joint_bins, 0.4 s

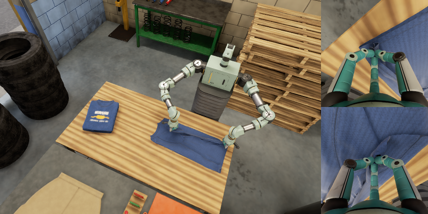R joints 72 38 -83 84 -135 102 16, 549 -238 55, -1 1 -100, -100 4 1, 2, tips 0 -9 144, 8 4 144, -8 4 144. L joints 83 44 -106 96 -122 83 26, 501 254 39, 0 0 -100, 100 -7 0, 1, tips 0 9 144, 7 -4 143, -7 -4 143. Torso joints 392. Base. Camera 1472 -39 1604, -57 -20 -80, -39 92 4

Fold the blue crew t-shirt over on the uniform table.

127 127 128 124 128 126 127 60 128 128 128 128 128 128 128 128 128 127 127 128 127 128 127 128 59 128 128 128 128 128 128 128 128 128 128 128 128 128
